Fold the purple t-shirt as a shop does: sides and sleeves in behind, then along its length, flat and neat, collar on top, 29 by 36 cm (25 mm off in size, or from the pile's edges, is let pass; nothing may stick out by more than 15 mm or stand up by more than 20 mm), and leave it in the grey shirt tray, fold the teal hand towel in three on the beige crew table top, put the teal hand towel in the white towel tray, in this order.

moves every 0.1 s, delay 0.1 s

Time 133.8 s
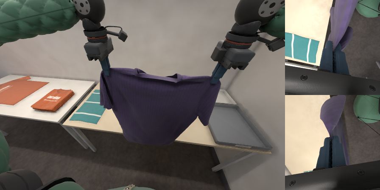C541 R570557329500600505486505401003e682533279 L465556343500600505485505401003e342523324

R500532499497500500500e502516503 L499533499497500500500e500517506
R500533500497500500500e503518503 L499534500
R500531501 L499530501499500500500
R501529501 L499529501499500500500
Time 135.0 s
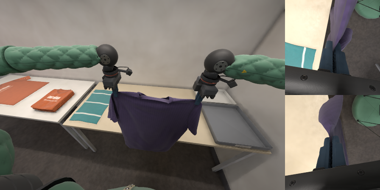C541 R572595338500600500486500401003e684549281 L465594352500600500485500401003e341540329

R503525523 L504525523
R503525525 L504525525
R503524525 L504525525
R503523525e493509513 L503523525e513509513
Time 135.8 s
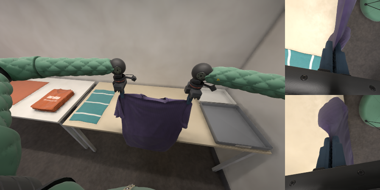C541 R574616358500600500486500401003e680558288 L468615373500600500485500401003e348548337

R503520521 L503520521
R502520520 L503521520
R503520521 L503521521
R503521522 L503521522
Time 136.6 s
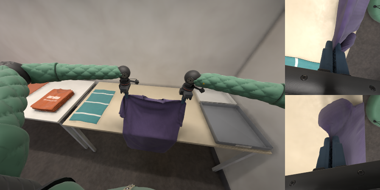C541 R577635377500600500486500401003e674566297 L471634392500600500485500401003e356556344

R503522523 L503522523
R503520523 L503521524
R503520523 L503520523
R503520521 L503518521
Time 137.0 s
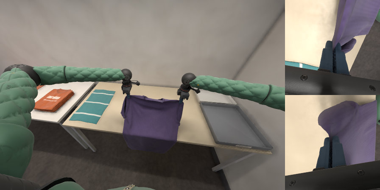C541 R578644387500600500486500401003e670570301 L473644402500600500485500401003e361561348

R503518520 L503518519e518509512
R502516519 L503516518
R502514517 L502514517
R502513514 L501513515
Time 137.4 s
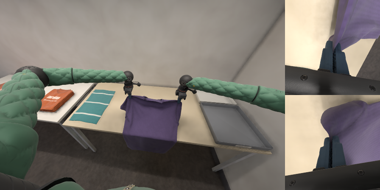C541 R580653396500600500486500401003e666574306 L474652410500600500485500401003e366565351

R501509512 L502510512
R502507509 L501507509
R501504506 L500505506
R500502503 L500502503
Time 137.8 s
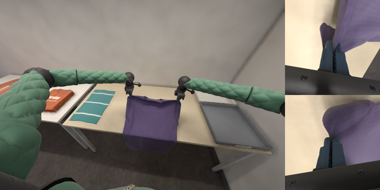C541 R580658401500600500486500401003e664576308 L475657416500600500485500401003e369567353

R500500501 L500500501
hold
hold
hold
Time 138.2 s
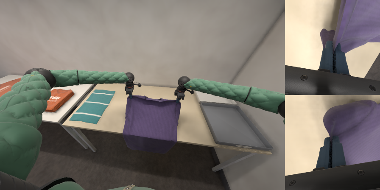C541 R581659403500600500486500401003e663577309 L475658417500600500485500401003e370568353

hold
hold
R500498500 L500499500
hold
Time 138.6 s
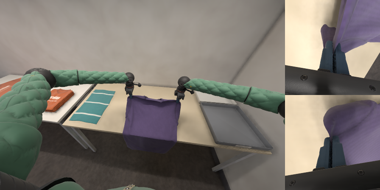C541 R581659403500600500486500401003e663577309 L475658417500600500485500401003e370568353

hold
hold
hold
hold
hold
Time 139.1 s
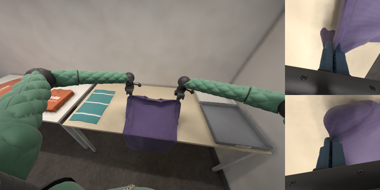C541 R581659403500600500486500401003e663577309 L475659418500600500485500401003e370568353

hold
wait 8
R500498498 L499498498
R499498497 L499498497 B501500500
R499498496 L499498496 B503500500
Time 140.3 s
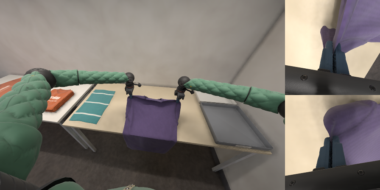C541 R581659403500600500486500401003e663577309 L475659417500600500485500401003e370568353

R499499495 L499499495 B504500500
R500499494 L499499494 B505500500
R499499492 L499499492 B507500500
R499498491 L499498491 B508500500
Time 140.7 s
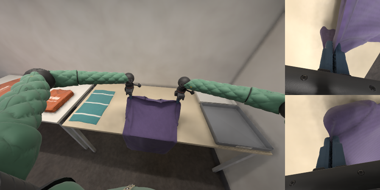C541 R580659401500600500486500401003e664577308 L475659416500600500485500401003e369568353

R499499490 L498499490 B509500500
R499498489 L498499489 B510500500
R498498488 L498498488e503500502 B511500500
R498498487e499501501 L498498487 B512500500
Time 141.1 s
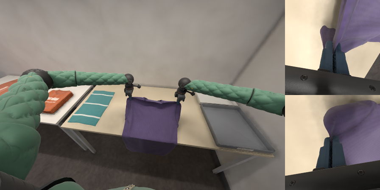C541 R580659397500600500486500401003e665577306 L474659412500600500485500401003e367568351

R498499486e499498502 L498498486 B513500500
R497498486 L498498486 B513500499
R498499485 L498499485 B514500499
R498497484 L497498484 B515500500
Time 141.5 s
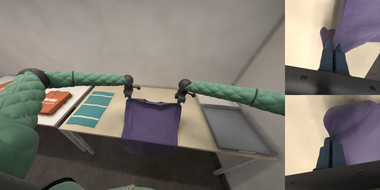C541 R579658392500600500486500401003e667575304 L473658407500600500485500401003e365567349

R498498484 L497498483 B515500500
R497499483 L497498483 B516500500
R497499482 L498498482 B517500500
R497499482 L497499482 B518500500
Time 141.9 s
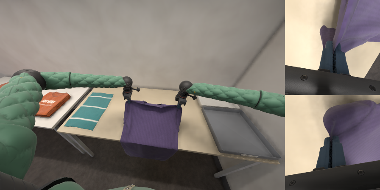C541 R578658386500600500486500401003e669576301 L472658400500600500485500401003e362567347

R498499482 L497499482e499500499 B517500500
R498499481 L497499482 B518500500
R497498481 L498498481 B518500500
R497498480 L497499480 B518500500
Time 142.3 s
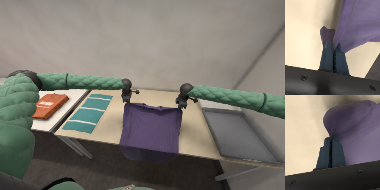C541 R577659378500600500486500401003e671576298 L471658393500600500485500401003e359567345

R498499482 L497499481 B517500500
R498498481 L497499481 B518500500
R497498482 L497499481 B518500500
R497499482 L497499481 B518500499
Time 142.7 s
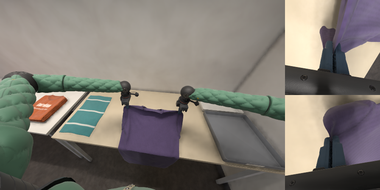C541 R576659371500600500486500401003e674576295 L470658386500600500485500401003e356568343

R498499482 L497499482 B517500499
R498498482 L497498482e501499500 B517500500
R498498483 L497498483 B516500500
R497499484 L498498484 B515500500
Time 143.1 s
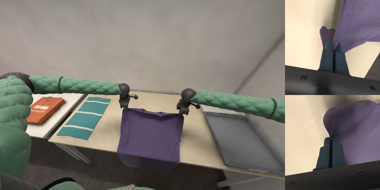C541 R575659364500600500486500401003e676577291 L469659378500600500485500401003e353568341

R497499484 L498499484 B515500500
R497499485 L498499485 B515500500
R499499486 L498499486 B514500500
R499499486 L498499487 B512500500
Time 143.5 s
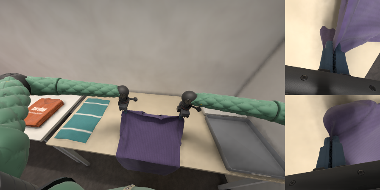C541 R574659359500600500486500401003e677577290 L468659373500600500485500401003e351568339

R498498487 L498498487 B511500500
R498498488e499499502 L498498487 B511500500
R498498489 L498498488 B510500500
R499499491 L498499491 B509500500
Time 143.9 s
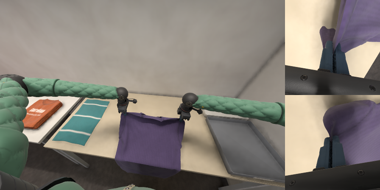C541 R573659354500600500486500401003e678577288 L467658368500600500485500401003e349568338

R499499492 L499499493 B508500500
R499499493 L499499493 B506500500
R499499494 L499499494 B505500500
R499498494 L499498494 B504500500
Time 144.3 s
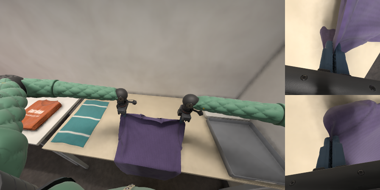C541 R573659351500600500486500401003e679577287 L467658365500600500485500401003e349569337

R500498496 L500498496 B503500500
hold
hold
L499499499
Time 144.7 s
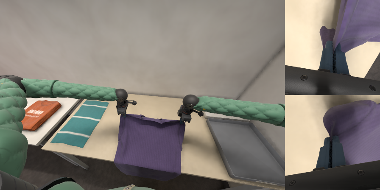C541 R573659350500600500486500401003e679577287 L467658364500600500485500401003e348569337

hold
hold
hold
hold
R500501501 L500501501
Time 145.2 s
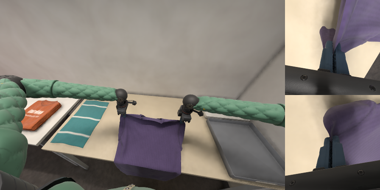C541 R573659350500600500486500401003e679577287 L467658364500600500485500401003e348569337

R500503503 L500503503
R501506505 L501506505
R501508508 L501508508
R501509510 L502510510
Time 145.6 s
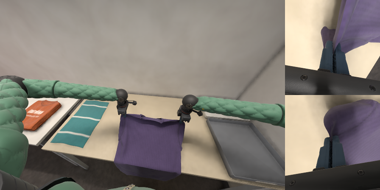C541 R573661352500600500486500401003e679578288 L467661366500600500485500401003e349570338

R501510512 L502511512
R502510513 L502510512
R502510513 L501509513
R502508512 L501507512
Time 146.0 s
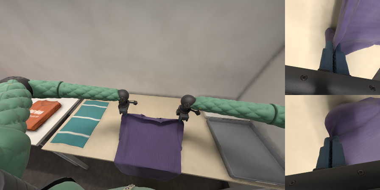C541 R574666357500600500486500401003e677580290 L468665371500600500485500401003e351572340

R502506512 L502506512
R501505512 L502505512
R501505513 L502506513
R502506514 L502506514e511502509
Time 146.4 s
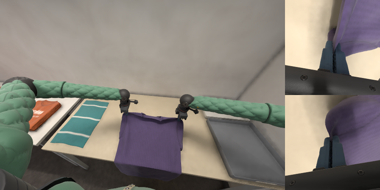C541 R574669363500600500486500401003e675581292 L469669377500600500485500401003e354573341

R503505515 L502505514
R502505515 L502504515
R502504515 L502505515
R501504515 L502505515
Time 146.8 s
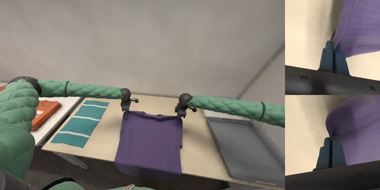C541 R575672369500600500486500401003e673583295 L470672383500600500485500401003e356574343

R502504515e491501513 L502505516
R502505516 L502504516
R503504517 L502504517
R502504516 L502504516
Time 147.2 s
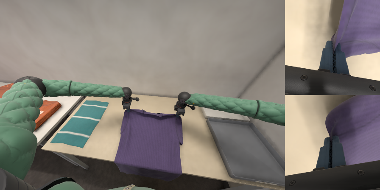C541 R576674376500600500486500401003e671583298 L471674390500600500485500401003e359575346

R502504516 L502504516
R502504516 L502504516e514502510
R502504516 L502504516
R502504517 L503504517
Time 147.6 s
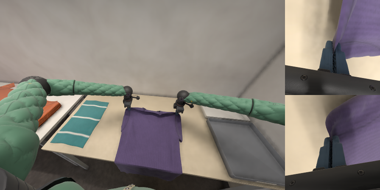C541 R577676383500600500486500401003e668584301 L472676397500600500485500401003e363576348

R502504516 L502504516
R503505516 L502504516
R502505515 L502504516
R502505515 L503505515
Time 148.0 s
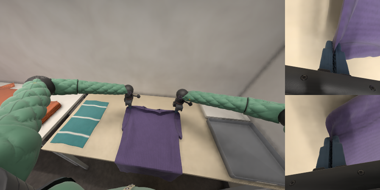C541 R578679390500600500486500401003e665585304 L473679404500600500485500401003e366577350

R503505516 L502505516
R502505516 L502506515
R502505515 L502505516
R502506515 L502506516e518504510
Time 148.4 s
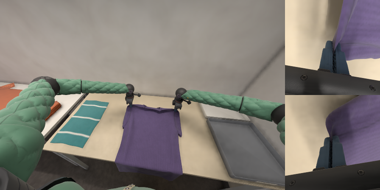C541 R579682397500600500486500401003e662587307 L474682411500600500485500401003e370579352

R502506515500500500500 L502505516500500500500e519506510
R502505516 L502505515e518507509
R502505516 L502506515
R502505516499500500500 L502505516500500500500
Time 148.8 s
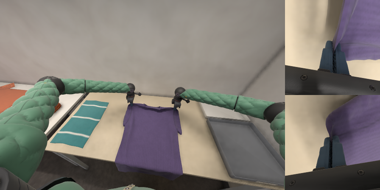C541 R580685403500600500486500401003e659589311 L475685417500600499485499401003e375580354

R502505516 L502505516499500500500
R502505516 L502505516
R502506516500500500500 L502506516
R502505515e481505517 L502505515500500500500
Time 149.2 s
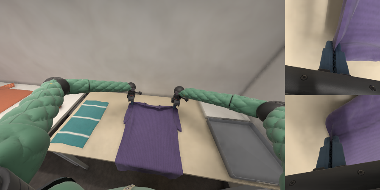C541 R581688410500600498486498401003e654590314 L476688425500600498485498401003e380583356

R502505515499500500500 L503505515499500500500
R503505516 L502505516
R502506515 L502506516
R502505516500500500500 L502506516500500501500
